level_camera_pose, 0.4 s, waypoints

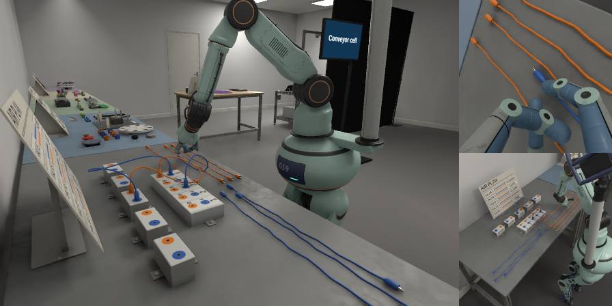R -203 337 1135, -38 75 54, 44 66 -61, 26, tips 0 29 102, 15 8 146, -15 9 147. Base. Camera 390, 0 30 95, 100 -1 0
R449584534462575554544566439026t500500500i500500500m500500500 B500500500

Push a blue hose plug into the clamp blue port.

R445592541465575556540566437026m499499500
